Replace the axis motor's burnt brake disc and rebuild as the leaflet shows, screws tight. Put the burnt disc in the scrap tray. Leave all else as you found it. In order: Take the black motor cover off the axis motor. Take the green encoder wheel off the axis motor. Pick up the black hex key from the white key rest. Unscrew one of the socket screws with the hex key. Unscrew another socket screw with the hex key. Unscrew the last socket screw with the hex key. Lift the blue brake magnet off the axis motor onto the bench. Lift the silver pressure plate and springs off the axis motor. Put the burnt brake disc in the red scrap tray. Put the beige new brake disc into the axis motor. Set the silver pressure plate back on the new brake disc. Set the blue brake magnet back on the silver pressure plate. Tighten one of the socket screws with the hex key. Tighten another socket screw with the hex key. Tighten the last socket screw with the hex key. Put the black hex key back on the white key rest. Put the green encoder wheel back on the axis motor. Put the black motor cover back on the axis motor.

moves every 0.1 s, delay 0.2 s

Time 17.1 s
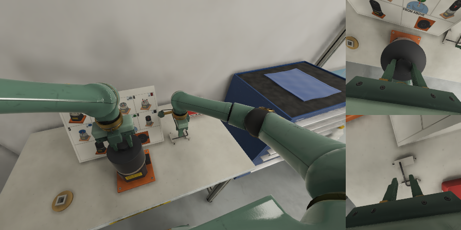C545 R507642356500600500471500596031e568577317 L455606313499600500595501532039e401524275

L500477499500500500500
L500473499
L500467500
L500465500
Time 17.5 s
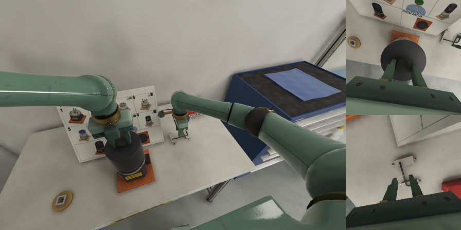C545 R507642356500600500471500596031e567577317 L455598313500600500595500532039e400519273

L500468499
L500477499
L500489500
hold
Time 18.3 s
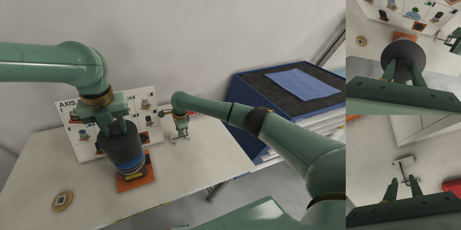C545 R507642356500600500471500596031e567577317 L455585313500600500595500532039e401511271

L457492498
L449496498
L446498498
L446499498
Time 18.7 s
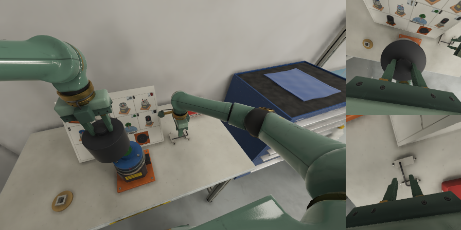C545 R507642356500600500471500596031e568577317 L440583312500600500595500532039e391512262

L446499498
L445499498
L445499498
L446499498
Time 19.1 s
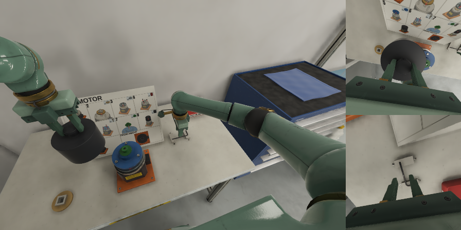C545 R507642356500600500471500596031e568577317 L417583311501600500595499532039e380516251

L447499498
L447499498
L446500498
L446501498
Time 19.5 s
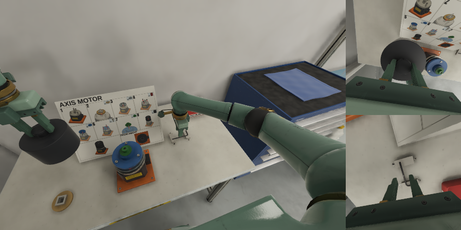C545 R507642356500600500471500596031e568577317 L395583310501600500595499532039e374520242

L447507498
L450514499
L455523499
L461532499
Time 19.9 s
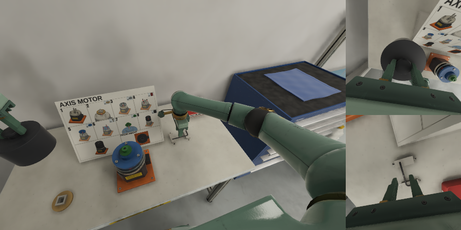C545 R507642356500600500471500596031e568577317 L373586309501600500595499532039e371525238

L473542499
L483549500
L493552501
L499553501e503521509
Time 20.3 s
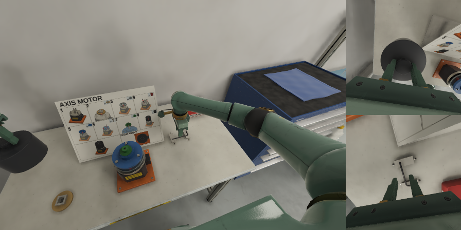C545 R507642356500600500471500596031e568577317 L360603308501600499595500532039e370534239

L502552501e505519510
L502549500
L503540500
L503529500
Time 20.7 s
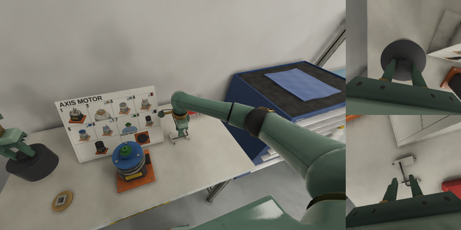C546 R507643356500600500471500596031e568577317 L359622308500600499595500532039e371541242

L502518501
L501512500
hold
L501501500
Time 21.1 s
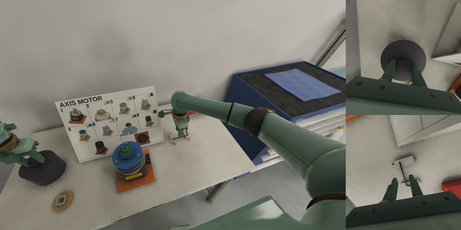C545 R507643356500600500471500596031e567577317 L359634308500600500595500532039e374548245

hold
hold
L501500500500500500523
hold
hold
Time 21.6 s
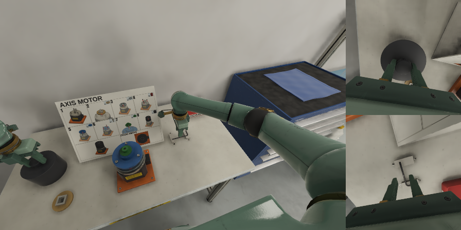C545 R507643356500600500471500596031e567577317 L359635309500600500595500532040e374549245

hold
L500491499
L500474500
L504459500
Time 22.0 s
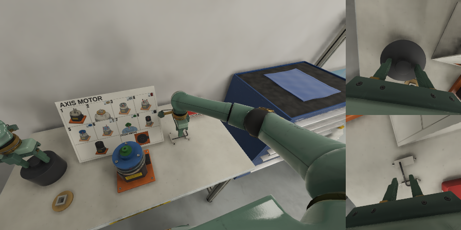C545 R507643356500600500471500596031e567577317 L359634309500600500595500532062e373548245

L509450500
L517449500
L526452500e497474492
L536461500500500500495e499476496
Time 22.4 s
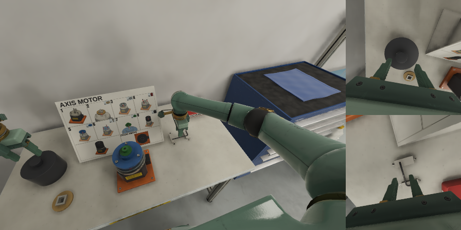C545 R507643356500600500471500596031e567577317 L363615309500600500595500532062e371539240

L544469500
L551479501499500499497
L555489501
L557495501499500499496
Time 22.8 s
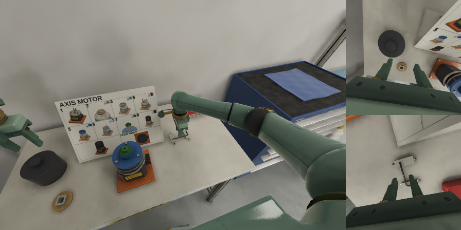C545 R507642356500600500471500596031e567577317 L380602310500600501595500532054e371531240

L557499501
L556499501500500500497
L556500501
L557500501500500499497
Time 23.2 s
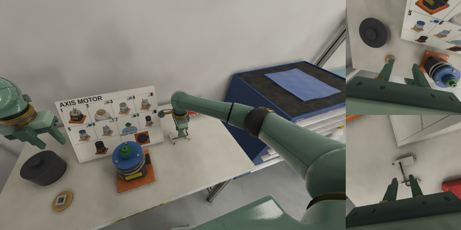C545 R507642356500600500471500596031e567577317 L403601311499600500595501533047e375528247

L556500501
L556500501500500499497e523489528
L556500501e527489530
L556499501500500499497e529494530
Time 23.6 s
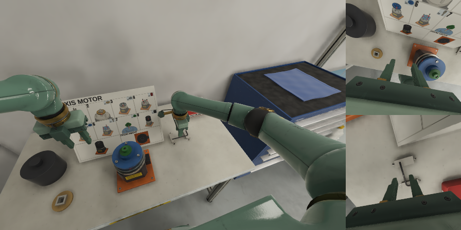C545 R507642356500600500471500596031e568577317 L426601312500600500595500533041e383524259

L556499500
L551500500
L540500500
L526499501
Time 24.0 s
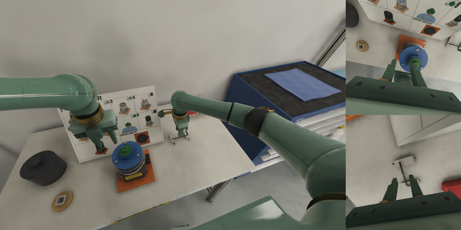C545 R507642356500600500471500596031e567577317 L448601313500600500594500533038e395522271

L511499500
hold
hold
hold
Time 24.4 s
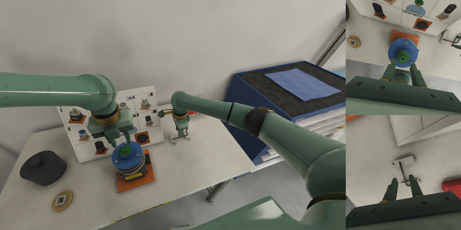C545 R507642356500600500471500596031e567577317 L455601313500600500594500533038e400521274

R501515499500498500500 L500514500
R500529498500497500500 L500528500
R499531498 L500530499
R499522499 L500521500
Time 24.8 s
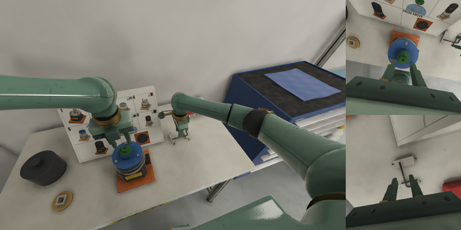C545 R507648356500600500469500595031e566579316 L455606313500600500594500533038e400525275

R501512499 L500511499
hold
hold
hold
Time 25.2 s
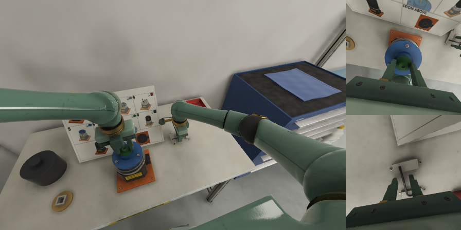C545 R507654355500600500468500595031e564582315 L455612313500600500595500533038e400529276

R500500500500500500469 L500500500500500500462
hold
R500499499
hold
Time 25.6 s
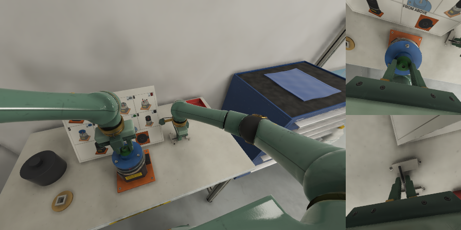C545 R507654355500600500468500595004e564582314 L455612313500600500594500533021e400529276

R500497499 L500498500
R500487500 L500495500
R499475500 L500490499
R499469500 L500486499
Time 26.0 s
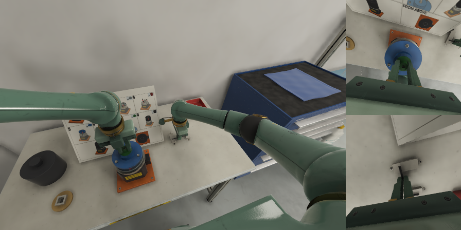C546 R507652355500600500468500595004e565581315 L455612313500600500594500533021e400529275

R500472499500500500500 L500486499
R500482500 L500490500
hold
hold
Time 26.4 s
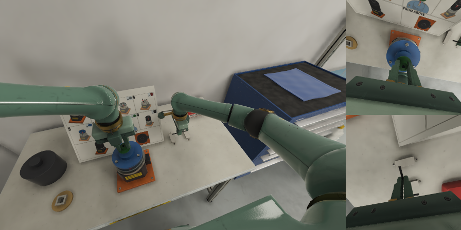C545 R507642355500600501468499595004e568577317 L455607313500600500595500533021e400525275

hold
L486496494
L471492489
L456493485
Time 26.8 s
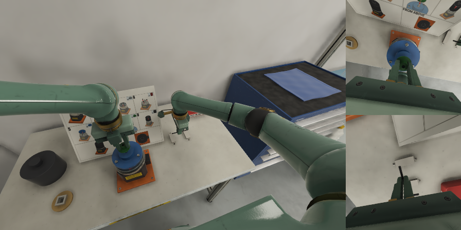C546 R507642355500600500468500595004e568577317 L453606312500600500595500533021e398525273

L450498482
L448503482
L449509482
L454520484
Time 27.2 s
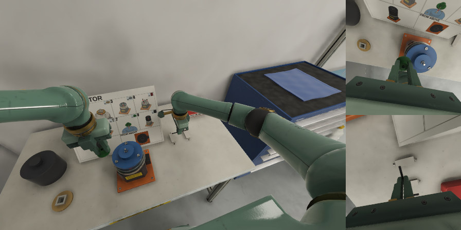C545 R507642355500600500468500595004e568577317 L434605305501600501595499533021e384525260

L460533486
L472543491500500501500
L483550495
L493554497
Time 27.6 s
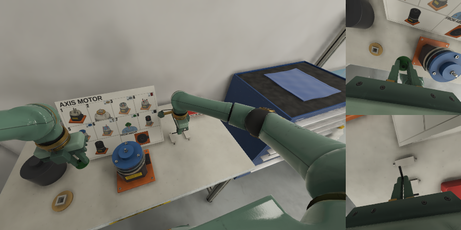C545 R507642355500600500468500595004e568577317 L418618300501600500595499533021e375533249

L498555499
L501555500
L502552500
L502542500
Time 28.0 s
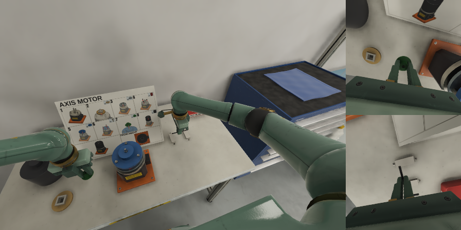C545 R507642355500600500468500595004e568577317 L415640299500600499595501532021e377547252

L502530501
L501520501
L501513500
L501506500
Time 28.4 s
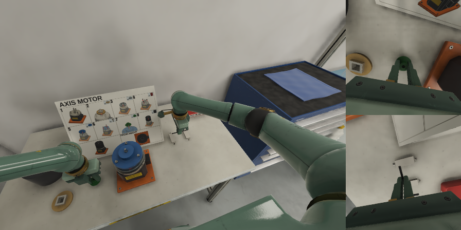C545 R507642355500600500468500595004e568577317 L415655299500600500595500532021e380556254

hold
hold
L500500500
hold
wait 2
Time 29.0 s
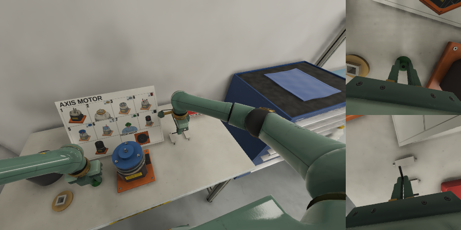C545 R507642355500600500468500595004e568577317 L415656299500600500595500532021e380556254

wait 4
L500500500500500500515
hold
hold
hold
L500499499
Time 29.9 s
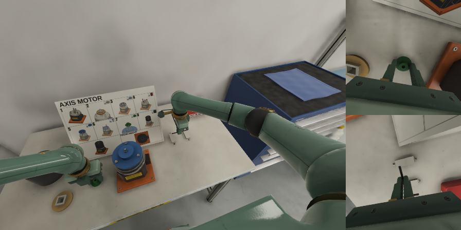C545 R507642355500600500468500595004e568577317 L415656299500600500595500532036e381557254

R499492498497512500500 L500490499
R496480495492531501500 L500475500
R494471493489545501500 L501461500
R493469492488550501500 L500452500
R492469492487551501500 L500447499
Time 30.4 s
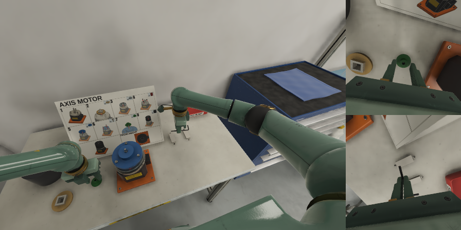C545 R506635354498600492504508600004e568573319 L415647299500600500595500532036e378551253

R491470492487551502500 L500446499
R490472492487551502500 L500446499
R490473492487551501500 L501446500
R489475492487551501500 L505447501
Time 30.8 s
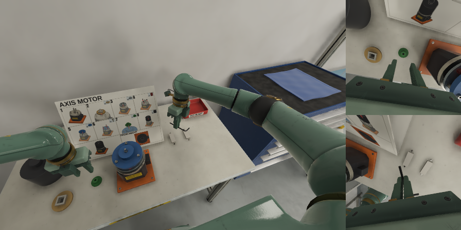C545 R502623351485597480568525569004e571567321 L415625299500600501595500532036e374539248

R488476492487551502500e510494501 L511448504e504468502
R487476490485549500500e513488501 L520451508501499496500
R485475487480546498500 L529454512505497490500
R483475485476544496500 L537461515508495483500
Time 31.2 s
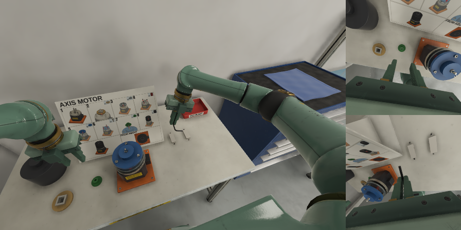C545 R497613347469593478595532501004e576563322 L420604301502600501594498533036e375528247

R480475483474544495500 L543466519511494479500
R479479482475543495500 L548473521511494477500
R480483483477541496500 L551477522511494477500
R486489488483530497500 L553481524511494477500
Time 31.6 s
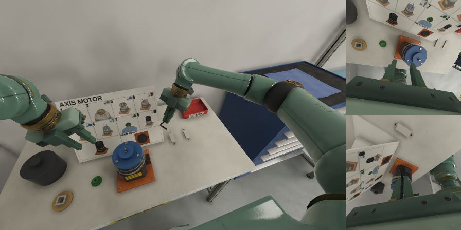C545 R490604340459586469576514437004e577556323 L437590309527595516587468538036e375526247

R494495494491515499500 L553484525512494477500
L552491525512494476500e506520514
L551499526512494475500e508526516
L545506524510495478500
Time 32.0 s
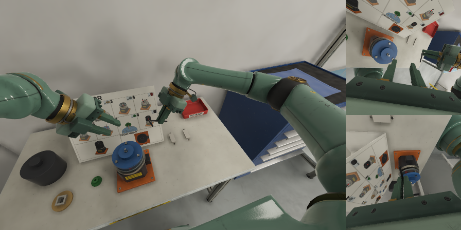C545 R486601337452582468556500417004e577555323 L455584318549581532572441538036e376530250

L535510519508496482500
L521509512505498488500
L509505505503499494500
R499499499
